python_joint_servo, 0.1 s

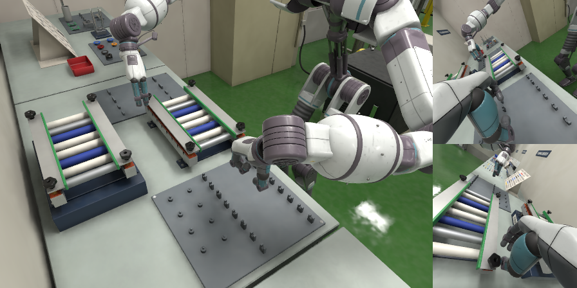R joints 103 52 -89 92 106 -53 -39, 754 -196 112, 1 0 -100, 34 94 0, 24, tips 18 42 150, 33 87 155, 9 87 155. L joints 65 55 -32 93 99 -90 -63, 668 351 125, 0 0 -100, -1 100 0, 24, tips 24 -27 133, 25 -89 135, 9 -54 92. Torso joints 484. Base. Camera 1035 773 723, -40 -64 -66, -85 53 0
right.servo_j([1.805, 0.915, -1.551, 1.611, 1.853, -0.924, -0.673])
right.gripper.move(0.024)
right.move_thumb(0.018, 0.042, 0.150)
right.move_index(0.033, 0.087, 0.155)
right.move_middle(0.009, 0.087, 0.155)
left.servo_j([1.141, 0.960, -0.563, 1.627, 1.729, -1.579, -1.099])
left.gripper.move(0.024)
left.move_thumb(0.024, -0.027, 0.133)
left.move_index(0.025, -0.089, 0.135)
left.move_middle(0.009, -0.054, 0.092)
torso.move(0.484)
base.move(0.000, 0.000, 0.000)

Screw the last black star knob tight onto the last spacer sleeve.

right.servo_j([1.797, 0.966, -1.548, 1.673, 1.841, -0.920, -0.657])
right.gripper.move(0.043)
right.move_thumb(0.022, 0.022, 0.154)
left.servo_j([1.140, 0.963, -0.561, 1.638, 1.730, -1.577, -1.093])
left.move_index(0.025, -0.090, 0.135)
left.move_middle(0.009, -0.054, 0.093)
